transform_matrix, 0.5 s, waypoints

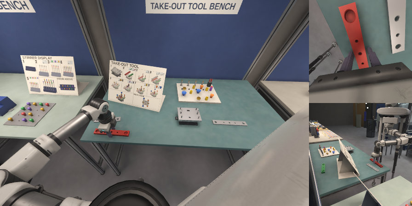R 700 -2 14, 0 0 -100, 83 -55 0, 42. Base. Camera 241 -40 629, 62 -35 -70, -49 -87 0
matrix: 0.553 0.833 0.001 0.700 0.833 -0.553 0.000 -0.002 0.000 0.001 -1.000 0.014; gripper: 0.042
base: 0.000 0.000 0.000

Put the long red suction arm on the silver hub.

matrix: 0.588 0.809 0.001 0.698 0.809 -0.588 0.000 -0.007 0.001 0.000 -1.000 0.029; gripper: 0.000
